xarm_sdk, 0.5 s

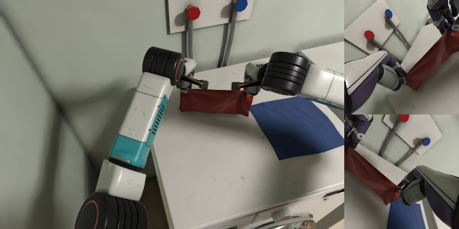R 638 -126 122, 14 -7 -99, 95 -28 15, 0, tips 17 45 118, 21 59 122, 4 57 121, -12 55 120, -27 57 107. L 710 39 123, 13 -7 -99, -82 55 -15, 0, tips 15 -39 122, 21 -52 120, 4 -50 123, -12 -48 120, -28 -50 106. Camera 209 194 608, 64 -13 -76, -26 -97 -5
right.set_servo_cartesian([638.3, -125.7, 121.5, 171.3, 1.4, 73.3])
right.set_gripper_position(0)
right.move_thumb(17.0, 45.1, 117.5)
right.move_index(21.3, 58.8, 121.9)
right.move_middle(3.9, 56.7, 121.1)
right.move_ring(-12.3, 55.0, 119.7)
right.move_little(-27.3, 57.0, 107.5)
left.set_servo_cartesian([709.8, 39.3, 122.5, -171.5, 1.1, -123.8])
left.set_gripper_position(0)
left.move_thumb(14.7, -38.8, 121.6)
left.move_index(20.9, -52.1, 120.3)
left.move_middle(4.1, -50.3, 122.7)
left.move_ring(-12.4, -47.9, 119.9)
left.move_little(-27.9, -50.1, 106.2)

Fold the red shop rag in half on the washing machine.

right.set_servo_cartesian([626.5, -119.8, 113.4, 170.3, 1.3, 73.3])
right.move_thumb(17.5, 53.9, 113.5)
right.move_index(20.5, 49.0, 118.8)
right.move_middle(4.1, 54.9, 120.3)
right.move_ring(-12.3, 55.0, 119.8)
right.move_little(-27.0, 56.9, 107.5)
left.set_servo_cartesian([696.9, 45.4, 114.4, -170.1, 1.5, -123.8])
left.set_gripper_position(3)
left.move_thumb(17.9, -60.3, 111.7)
left.move_index(20.3, -41.9, 116.3)
left.move_middle(4.7, -44.0, 119.9)
left.move_ring(-12.4, -48.3, 119.9)
left.move_little(-27.8, -50.5, 106.0)
